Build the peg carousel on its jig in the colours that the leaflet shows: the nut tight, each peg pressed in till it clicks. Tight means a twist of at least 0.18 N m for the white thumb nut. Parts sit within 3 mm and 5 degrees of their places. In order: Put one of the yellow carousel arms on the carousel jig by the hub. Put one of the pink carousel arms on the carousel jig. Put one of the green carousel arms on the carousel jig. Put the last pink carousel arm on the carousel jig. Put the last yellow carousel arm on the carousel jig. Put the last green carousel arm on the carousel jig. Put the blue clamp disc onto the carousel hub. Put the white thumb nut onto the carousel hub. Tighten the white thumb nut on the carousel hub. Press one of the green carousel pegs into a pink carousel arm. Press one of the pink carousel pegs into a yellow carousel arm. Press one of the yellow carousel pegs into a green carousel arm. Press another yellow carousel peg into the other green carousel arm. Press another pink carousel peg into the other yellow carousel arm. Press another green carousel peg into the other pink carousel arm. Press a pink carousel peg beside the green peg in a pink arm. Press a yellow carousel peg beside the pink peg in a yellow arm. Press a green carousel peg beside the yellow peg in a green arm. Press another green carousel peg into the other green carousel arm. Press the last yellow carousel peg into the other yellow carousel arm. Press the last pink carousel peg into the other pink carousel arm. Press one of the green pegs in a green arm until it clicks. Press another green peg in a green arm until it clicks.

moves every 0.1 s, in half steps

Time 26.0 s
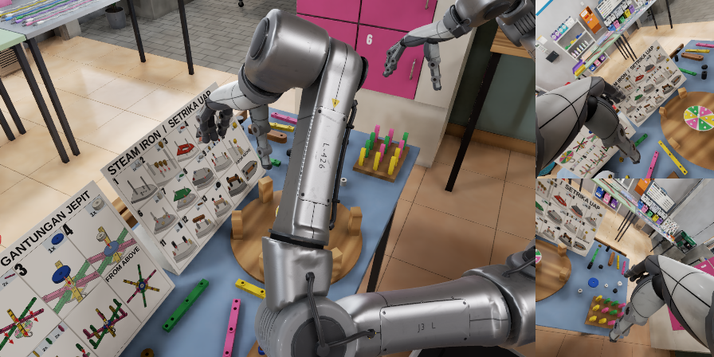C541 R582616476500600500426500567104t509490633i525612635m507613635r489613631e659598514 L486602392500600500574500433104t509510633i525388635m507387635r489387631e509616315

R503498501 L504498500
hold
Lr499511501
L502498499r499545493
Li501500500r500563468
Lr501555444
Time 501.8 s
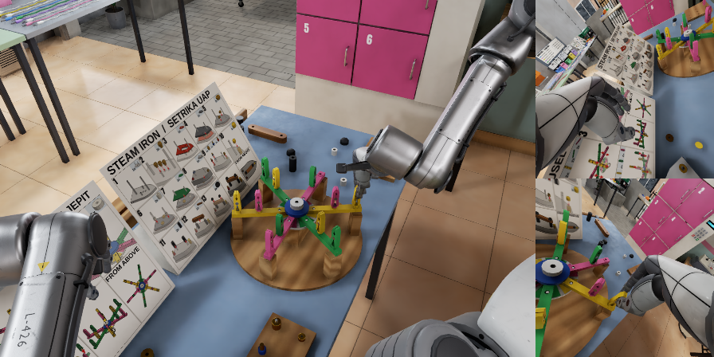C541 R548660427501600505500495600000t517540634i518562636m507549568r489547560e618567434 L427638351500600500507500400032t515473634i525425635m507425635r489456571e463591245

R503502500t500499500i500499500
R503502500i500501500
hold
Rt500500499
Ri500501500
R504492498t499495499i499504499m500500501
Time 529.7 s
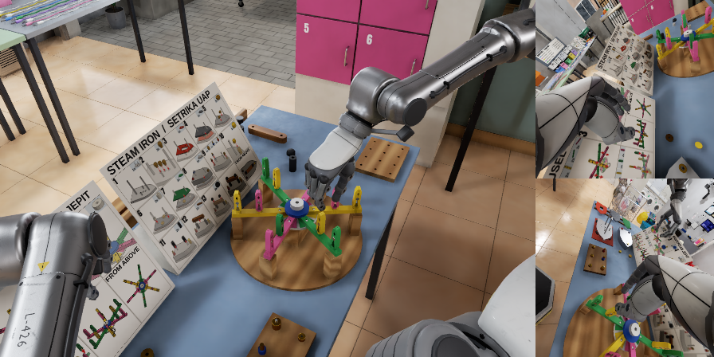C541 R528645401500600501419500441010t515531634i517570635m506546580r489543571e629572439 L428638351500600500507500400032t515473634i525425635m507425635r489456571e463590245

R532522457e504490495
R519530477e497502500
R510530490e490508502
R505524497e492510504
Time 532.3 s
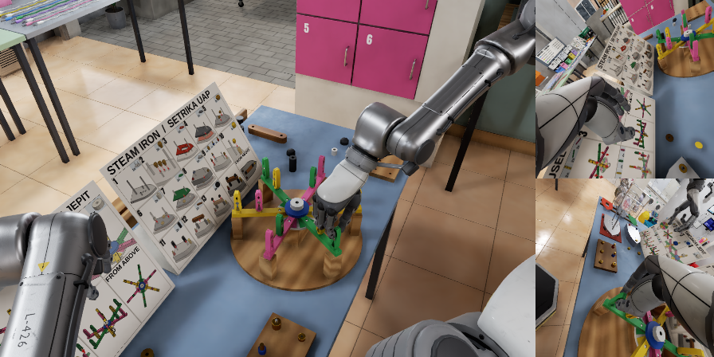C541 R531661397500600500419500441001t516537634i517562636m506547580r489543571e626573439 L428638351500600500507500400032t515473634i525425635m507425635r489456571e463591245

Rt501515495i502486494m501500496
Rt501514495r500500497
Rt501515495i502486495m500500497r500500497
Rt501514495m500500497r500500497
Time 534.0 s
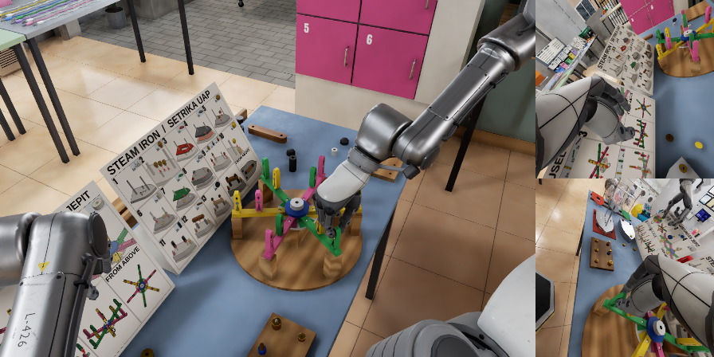C541 R531660397501600500414501449001t517538634i517561635m507549568r489547560e625569437 L428638351500600500507500400032t515473634i525425635m507425635r489456571e463591245

R500494497500504500500t501515495
Rt501515495
Rt501515495
Rt501515495
Rt501515495
Rt501515495
R503500500t501515495
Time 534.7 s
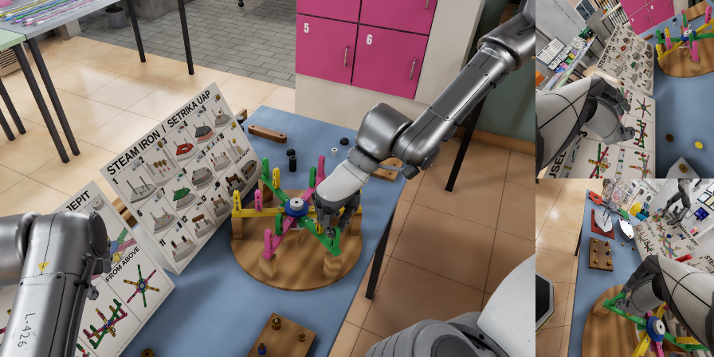C541 R531660397501600500413501450001t517538634i517561635m507549567r489547560e625568436 L428638351500600500507500400032t515473634i525425635m507425635r489456571e463591245

R503502500t501515495
R503504500t501515495
Rt501515495
R504500498t501514495
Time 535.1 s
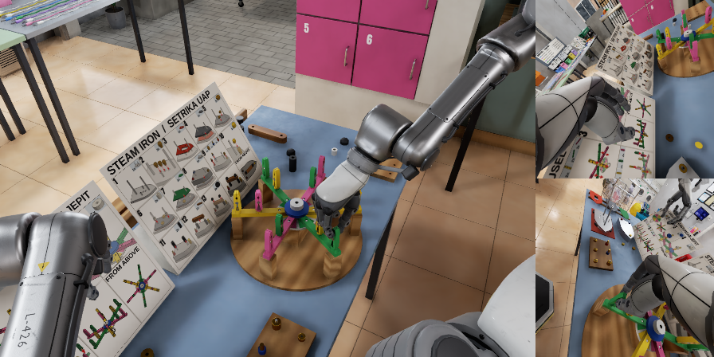C541 R531661397501600500413501450001t517538634i517561635m507549567r489547560e625569436 L428638351500600500507500400032t515473634i525425635m507425635r489456571e463591245

R504500498t501514495
Rt501514495
Rt501514495
Rt501514496
Rt501514496
R503500500t501514496
R503502500t501514495
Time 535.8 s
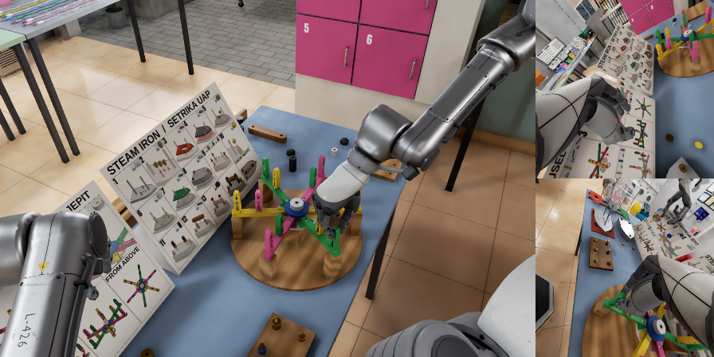C541 R531661397501600500413501450001t517538634i517561635m507549567r489547560e625569437 L428638351500600500507500400032t515473634i525425635m507425635r489456571e463591245

Rt501514495
Rt501514495
Rt501514495
Rt501514496
Rt500507498i501493498
Rt500500501i500499500
Rt500499500i500501500
hold
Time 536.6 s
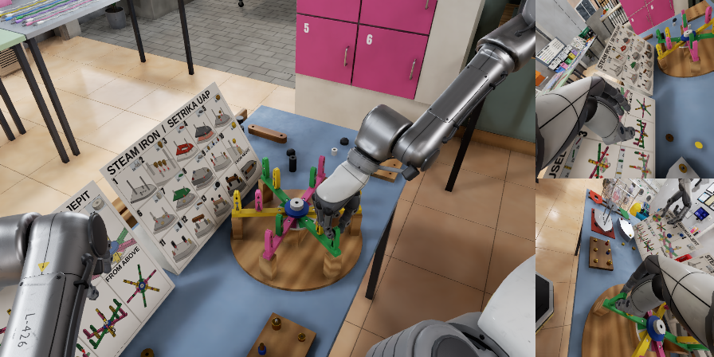C541 R531661397501600500413501450003t516536635i517562636m507549567r489547560e625569437 L428638351500600500507500400032t515473634i525425635m507425635r489456571e463591245

Rt500500499i500501500
Rt500499500i500501500
Rt499495500i499505500m500500501
Rt499494500i499508499m500500502r500498505
Rt499496500i499506500m500499504r500497507
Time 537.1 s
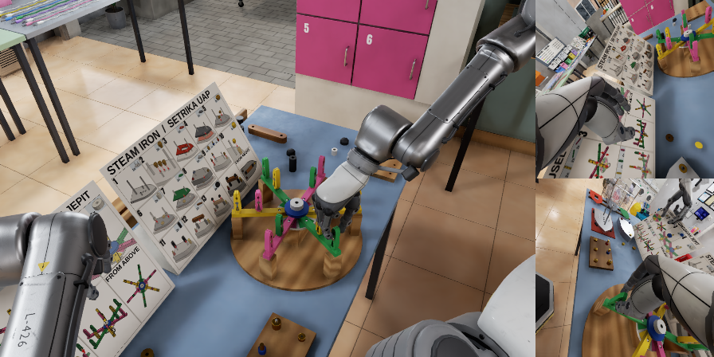C541 R531661397501600500413501450009t516533634i517567635m507549568r489546561e625569437 L428638351500600500507500400032t515473634i525425635m507425635r489456571e463591245

Rt500499500m499499506r500497507
Rm500497507r500499506
Rm499499507
Rm500500506r500500503
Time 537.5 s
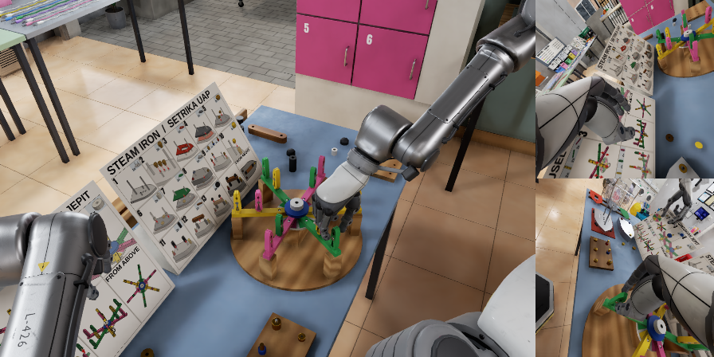C541 R531661397501600500413501450011t515531634i516571636m507546576r489544570e625569437 L428638351500600500507500400032t515473634i525425635m507425635r489456571e463591245

hold
hold
R501496498t500497500i500502500
R503492497t499494500i500506500
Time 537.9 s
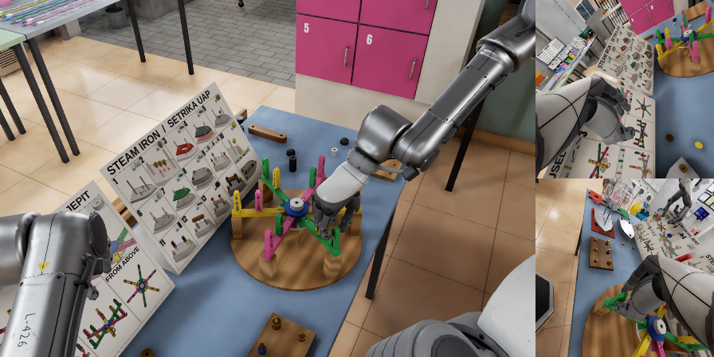C541 R531661397501600500413501450011t515531634i516571636m507547580r489543571e625569437 L428638351500600500507500400032t515473634i525425635m507425635r489456571e463591245

R504486498t499491500i500509500
R504482498t498489500i500511500
R504478498t498489500i500511500
R503472500t498489500i500511500
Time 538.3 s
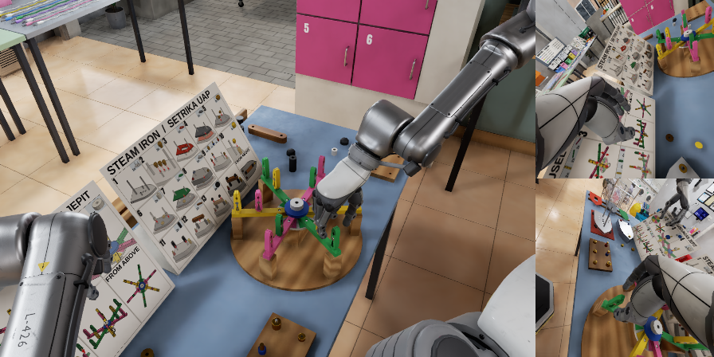C541 R531658397501600500413501450027t514521634i516581636m507547580r489543571e626568436 L428638351500600500507500400032t515473634i525425635m507425635r489456571e463591245

R503460500t498489500i500511500e511484493
R503448500t498489500i500511500e515482491
R508440506t498488499i500511499e525490497
R515438520t498489499i500511499e537498505
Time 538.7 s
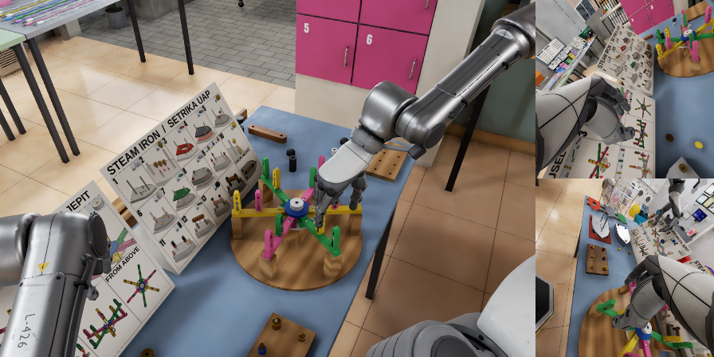C541 R532647398500600500413500450050t511506634i516597636m507547580r489543571e631564435 L427638351500600500507500400032t515473634i525425635m507425635r489456571e463591245

R527452543t498489499i500511500e548510513
R538470561500500500500t498489499i500511499e555524518
R543484571t499491499i500508499e556530517
R543490574e551530516
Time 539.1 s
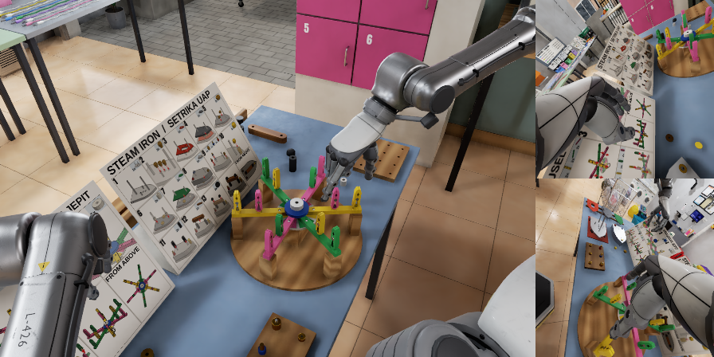C541 R539639410500600500413500450071t509492633i516611635m507547580r489543571e643568437 L428638351500600500507500400032t515473634i525425635m507425635r489456571e463591245

R541492574e546530514
R539494573e540528511
R542494572e538528507
R543492571e536524506
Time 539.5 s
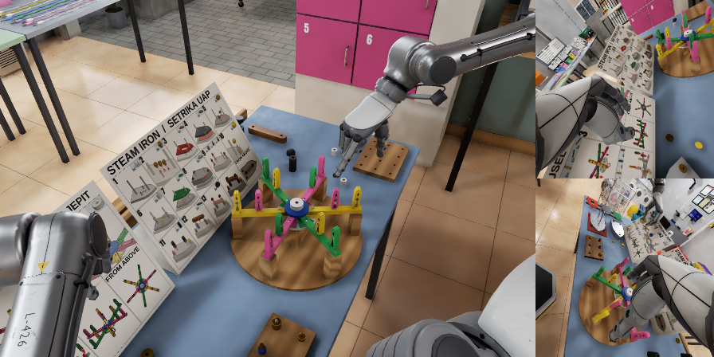C541 R547638427500600500413500450074t509490633i516613634m507547580r489543571e654574440 L427638351500600500507500400032t515473634i525425635m507425635r489456571e463591245

R541494567e530520504
R537494563e523516503
R531494551e516514503
R525494539e512510502
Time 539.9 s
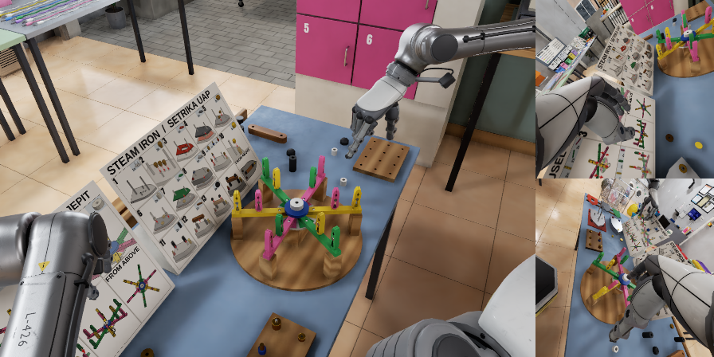C541 R555637440500600500413500450074t509490633i516613634m507547580r489543571e661577440 L428638351500600500507500400032t515473634i525425635m507425635r489456571e463590245

R516496525
R509498515
R506500505
hold
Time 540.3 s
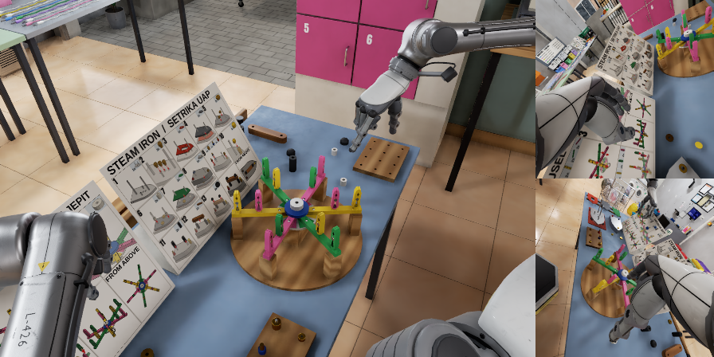C541 R557637444500600500413500450074t509490633i516613634m507547580r489543571e662578440 L427638351500600500507500400032t515473634i525425635m507425635r489456571e463591245

hold
R503498500
hold
hold
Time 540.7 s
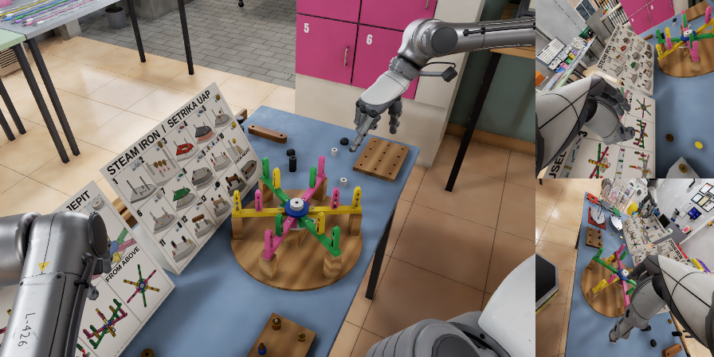C541 R557637444500600500413500450074t509490633i516613634m507547580r489543571e662578440 L428638351500600500507500400032t515473634i525425635m507425635r489456571e463591245

hold
hold
hold
hold
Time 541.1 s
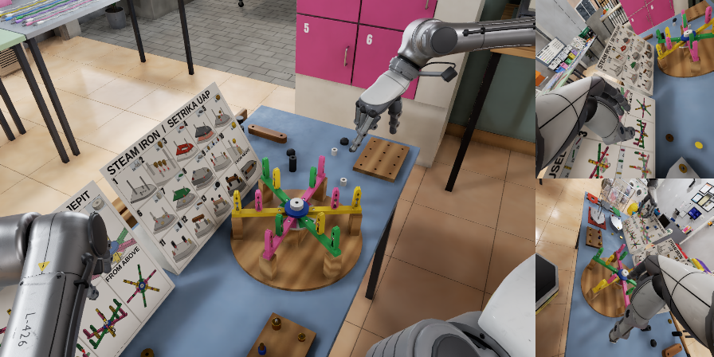C541 R557637444500600500413500450074t509490633i516613634m507547580r489543571e662578440 L428638351500600500507500400032t515473634i525425635m507425635r489456571e463591245

done
